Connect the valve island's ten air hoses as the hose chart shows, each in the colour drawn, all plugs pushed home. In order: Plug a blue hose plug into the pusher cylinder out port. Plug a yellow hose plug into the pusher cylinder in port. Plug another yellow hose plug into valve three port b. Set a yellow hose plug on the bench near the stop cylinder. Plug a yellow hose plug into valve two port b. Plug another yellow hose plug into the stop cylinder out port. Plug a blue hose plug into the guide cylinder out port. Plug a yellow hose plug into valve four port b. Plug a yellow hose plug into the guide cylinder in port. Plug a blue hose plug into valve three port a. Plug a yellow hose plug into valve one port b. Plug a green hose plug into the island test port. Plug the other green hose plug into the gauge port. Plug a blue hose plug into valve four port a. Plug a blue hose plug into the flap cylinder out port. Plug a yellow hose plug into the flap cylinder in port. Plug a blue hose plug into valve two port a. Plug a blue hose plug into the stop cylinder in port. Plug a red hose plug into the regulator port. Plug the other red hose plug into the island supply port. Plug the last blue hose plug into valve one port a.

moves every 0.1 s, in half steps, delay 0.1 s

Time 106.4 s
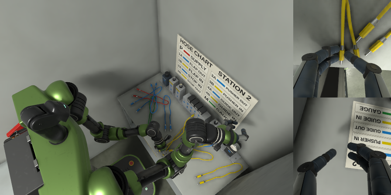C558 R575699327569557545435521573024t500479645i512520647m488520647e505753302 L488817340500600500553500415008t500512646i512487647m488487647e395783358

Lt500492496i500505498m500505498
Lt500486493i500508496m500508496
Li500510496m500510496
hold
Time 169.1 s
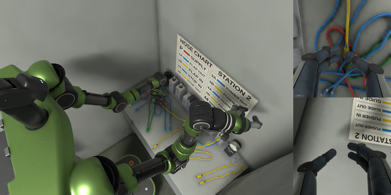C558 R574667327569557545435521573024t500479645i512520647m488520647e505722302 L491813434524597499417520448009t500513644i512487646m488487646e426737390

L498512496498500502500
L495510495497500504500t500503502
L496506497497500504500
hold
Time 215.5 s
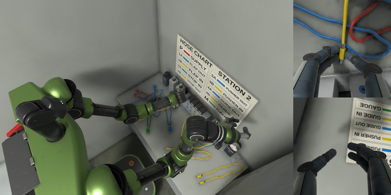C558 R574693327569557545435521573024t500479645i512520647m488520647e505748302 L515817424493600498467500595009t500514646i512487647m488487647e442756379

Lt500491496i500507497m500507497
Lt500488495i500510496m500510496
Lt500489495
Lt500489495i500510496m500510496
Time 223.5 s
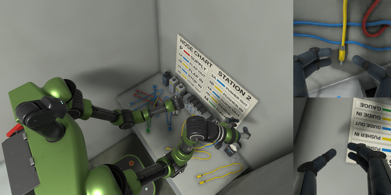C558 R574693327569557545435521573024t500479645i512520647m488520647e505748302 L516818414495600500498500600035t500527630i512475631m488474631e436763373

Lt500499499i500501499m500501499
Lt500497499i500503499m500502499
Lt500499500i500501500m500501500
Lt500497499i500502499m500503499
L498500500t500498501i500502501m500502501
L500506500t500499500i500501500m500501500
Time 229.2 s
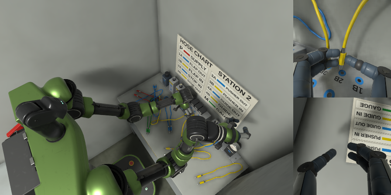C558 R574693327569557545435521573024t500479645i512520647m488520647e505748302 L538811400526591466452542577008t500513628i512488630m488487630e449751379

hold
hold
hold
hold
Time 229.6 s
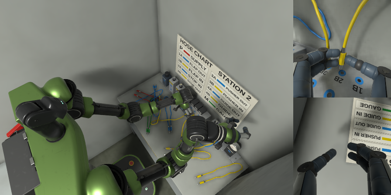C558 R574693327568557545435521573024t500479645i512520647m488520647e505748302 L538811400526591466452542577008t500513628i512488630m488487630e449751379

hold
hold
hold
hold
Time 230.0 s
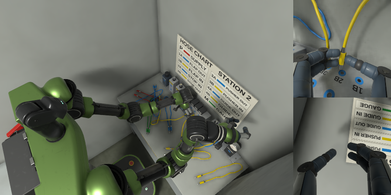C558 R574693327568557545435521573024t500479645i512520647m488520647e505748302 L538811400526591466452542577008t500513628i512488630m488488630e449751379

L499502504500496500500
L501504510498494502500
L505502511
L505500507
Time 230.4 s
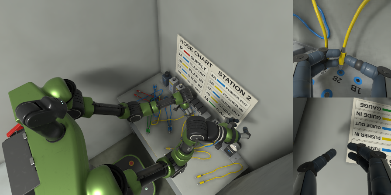C558 R574693327569557545435521573024t500479645i512520647m488520647e505748302 L538812401526591466450542575007t500513628i512489629m488488630e450750379

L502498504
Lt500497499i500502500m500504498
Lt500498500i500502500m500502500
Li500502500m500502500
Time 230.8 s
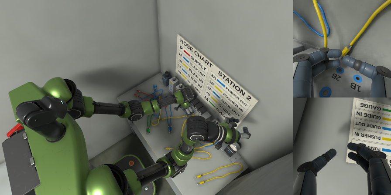C558 R575693327568557545435521573024t500479645i512520647m488520647e505748302 L539812402526591466449542575002t500510626i512491629m488491628e451748380

Lt500499503i500503502m500502502
Lt500499503i500503502m500503502
Lt500502502i500498501m500499501
L490498501502504502500t500502501
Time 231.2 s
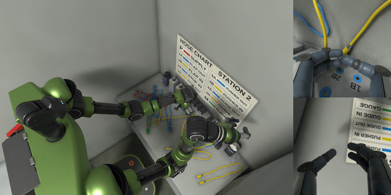C558 R574693327569557545435521573024t500479645i512520647m488520647e505748302 L539812402526591466449542575000t500508629i512493631m488493630e451748380

L480498504506510503500t500504500i500495500m500496500
L469498508511518507500t500504500i500495500m500495500
L461498509515524508500t500504500
L459498507517528510500t500504500i500496500m500495500
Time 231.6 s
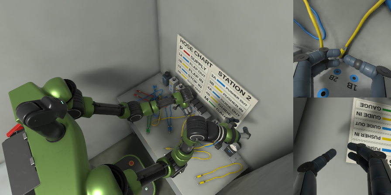C558 R574693327568557545435521573024t500479645i512520647m488520647e505748302 L536812403521593469454537581007t500513629i512488630m488489630e450750379

L460500503519530510500t500504500i500496500m500496500
L467500496519530510500
L474502489519528510500t500502500m500498500
L480502486521528507500
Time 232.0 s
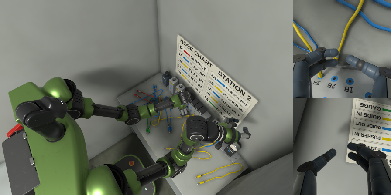C558 R574693327569557545435521573024t500479645i512520647m488520647e505748302 L529812404510597477468525591015t500517629i512484630m488485630e446754376

L482504486521528507500t500501500i500499500m500498500
L482510484521528507500t500501500i500499500
L484514486521528505500
L486520486521528503500
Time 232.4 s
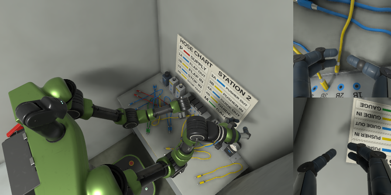C558 R574693327568557545435521573024t500479645i512520647m488520647e505748302 L526814401502599489484511598018t500518629i512483630m488483630e443758372

L487526490521526503500
L489530491514518502500
L491532495
L496526499
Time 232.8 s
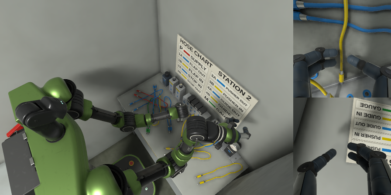C558 R574693327569557545435521573024t500479645i512520647m488520647e505748302 L524819400500600500498500600018t500518629i512483630m488482630e439761367

L498520500
L498510500
hold
Lt500501501
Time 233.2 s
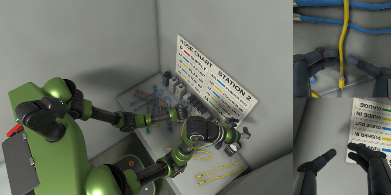C558 R574693327569557545435521573024t500479645i512520647m488520647e505748302 L524822400500600500499500600017t500517629i512483630m488482630e439761367

Lt500497501i500504500m500504500
Lt500496501i500505500m500505500
Li500505500
Lt500496501i500505500m500505500
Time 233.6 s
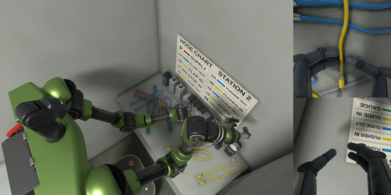C558 R574693327569557545435521573024t500479645i512520647m488520647e505748302 L524822400500600500499500600011t500514629i512486631m488486630e439761367

Lt500496501i500505500m500505500
Lt500496501i500505500m500505500
Lt500496501i500505500m500505500
Lt500496501i500505500m500505500
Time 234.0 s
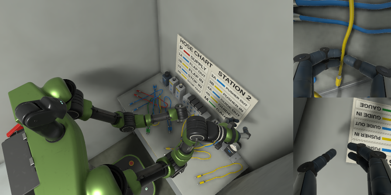C558 R574693327569557545435521573024t500479645i512520647m488520647e505748302 L524821400500600500499500600003t500511629i512491631m488490631e439761367

Lt500501500i500506499m500506499
Li500502499m500504499
Lt500497498i500503498m500503498
Lt500494497i500504497m500504497
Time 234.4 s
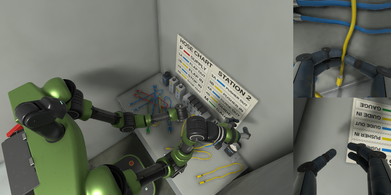C558 R574693327569557545435521573024t500479645i512520647m488520647e505748302 L524821400500600500499500600003t500512629i512493632m488492632e439761367

hold
L494498499t500494498
L492492499
L480486500
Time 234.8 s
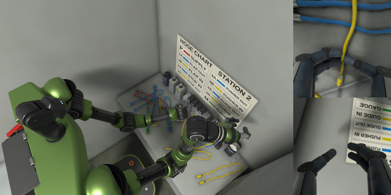C558 R575693327568557545435521573024t500479645i512520647m488520647e505748302 L524821400500600500499500600002t500511629i512492631m488492631e439761367

L470482504
L463484507
L459490511500498500500
L459494513500490500500
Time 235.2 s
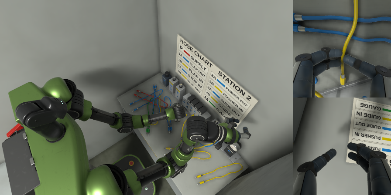C558 R574693327568557545435521573024t500479645i512520647m488520647e505748302 L519819401500600500498500600001t500511629i512492631m488492631e434764367

L462498515500482500500
L468498514500476500500
L472502516500474500500
L479500513500478500500
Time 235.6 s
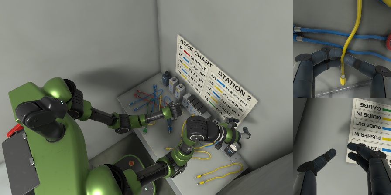C558 R574693327568557545435521573024t500479645i512520647m488520647e505748302 L512819403500600500487500599001t500511629i512492631m488492631e430767368

L485500510500484500500
L493500505500490500500
hold
hold
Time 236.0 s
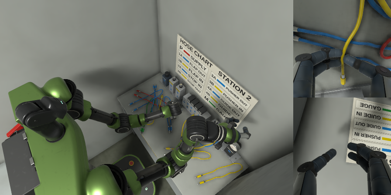C558 R574693327569557545435521573024t500479645i512520647m488520647e505748302 L510819405500600500478500597001t500511629i512492631m488492631e429767368

hold
L494500499
L490502497
Lt500499498i500500498m500500498
Lt500506499i500493499m500492499
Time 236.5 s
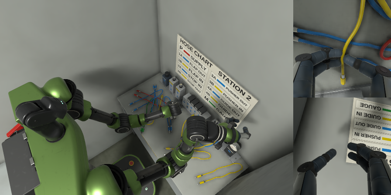C558 R575693327568557545435521573024t500479645i512520647m488520647e505748302 L510819405500600500477500597001t500511629i512492631m488492631e429767368

Lt500511500i500488499m500488499
Lt500511501i500488500m500488500
Lt500507501m500492501
Lm500497500
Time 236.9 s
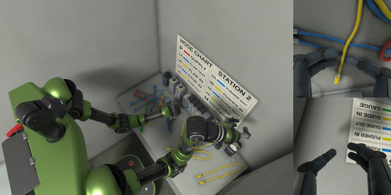C558 R574693327569557545435521573024t500479645i512520647m488520647e505748302 L509820405500600500477500597020t500520629i512483630m488482630e429767368

hold
hold
L506498503500498500500
L517498506500496500500
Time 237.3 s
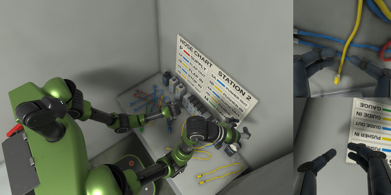C558 R574693327568557545435521573024t500479645i512520647m488520647e505748302 L509820405500600500477500597026t500522630i512479630m488479630e429767368

L534494514502492498500
L547492518502488498500
L549492520502488498500
L542494517500490498500
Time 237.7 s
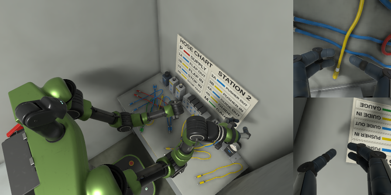C558 R574693327569557545435521573024t500479645i512520647m488520647e505748302 L516819407501600500472500596026t500522630i512479630m488479630e437762370

L532496514500492498500
L521496509
L511498505
hold
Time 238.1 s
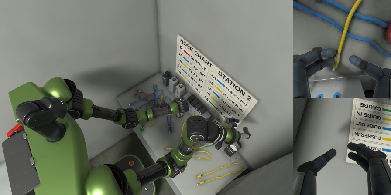C558 R575693327568557545435521573024t500479645i512520647m488520647e505748302 L522819409501600500468500595026t500522630i512479630m488479630e442758372

hold
hold
hold
hold
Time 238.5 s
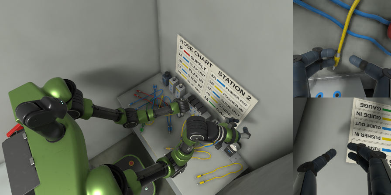C558 R574693327569557545435521573024t500479645i512520647m488520647e505748302 L522819410501600500468500595026t500522630i512479630m488479630e443758372

L500498498500504500500t500499500
L502498498500508500500t500497498i500502499m500502499
L505498495500516500500t500499499i500501500m500501500
L507500493500520502500t500500501
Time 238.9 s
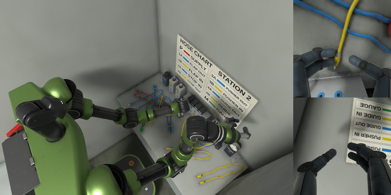C558 R574693327568557545435521573024t500479645i512520647m488520647e505748302 L523819409501600500471500596024t500521629i512479630m488480630e443758372

L509502491500524502500t500501501
L507504491500524502500
L503508496
L502514500500508500500
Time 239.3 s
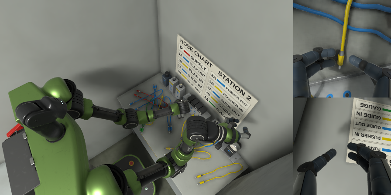C558 R575693327568557545435521573024t500479645i512520647m488520647e505748302 L525819408500600500485500599024t500521629i512480630m488480630e443758371

L498514500t500497499i500501500m500501500
L498512500t500498500i500502500
L498506500t500498499
Lt500496498i500504499m500503499
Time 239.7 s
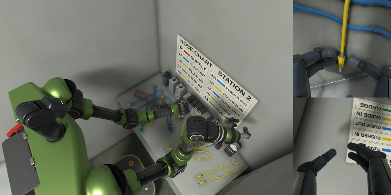C558 R574693327569557545435521573024t500479645i512520647m488520647e505748302 L525822408500600500487500599021t500519629i512481630m488481630e443758371

Lt500500501i500500501m500500501
Lt500498502i500503501m500503501
Lt500498502i500504501m500504501
Lt500497501i500505500m500505500
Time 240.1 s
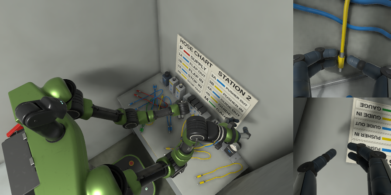C558 R574693327569557545435521573024t500479645i512520647m488520647e505748302 L525822408500600501487499599017t500517628i512483631m488483631e443758371

Lt500496501i500505500m500505500
Lt500496501i500505500m500505500
Lt500501501i500505500m500502500
Lt500501500i500501499m500501499
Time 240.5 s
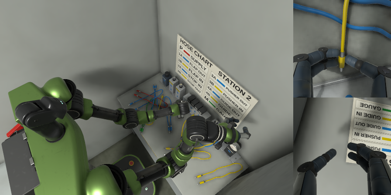C558 R574693327569557545435521573024t500479645i512520647m488520647e505748302 L525821408500600501487499599009t500514629i512488631m488487631e443758371

Lt500497498i500502498m500503498
Lt500494497i500503497m500504497
L496500499t500493497i500504498m500505498
L496496499i500504498m500505498
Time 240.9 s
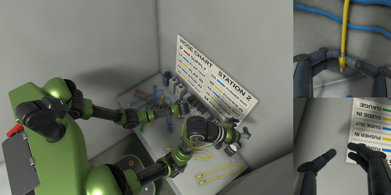C558 R575693327568557545435521573024t500479645i512520647m488520647e505748302 L525822408500600500487499599007t500513628i512489630m488488630e443758371

L496492499
L496488499i500505498
L496484499
L498482498
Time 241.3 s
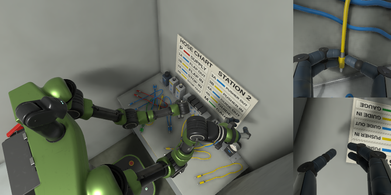C558 R575693327568557545435521573024t500479645i512520647m488520647e505748302 L525821408500600500487500599007t500513628i512489630m488488630e443758371

L498486500
L498492500
hold
hold
L498494500494498499500
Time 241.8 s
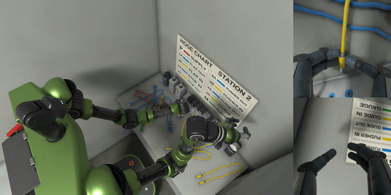C558 R575693327569557545435521573024t500479645i512520647m488520647e505748302 L525819408500600500487500599007t500513628i512489631m488488630e442758371

L498488500488496498500
L500482500479492493500
L502478498473488491500
L503478496470482490500
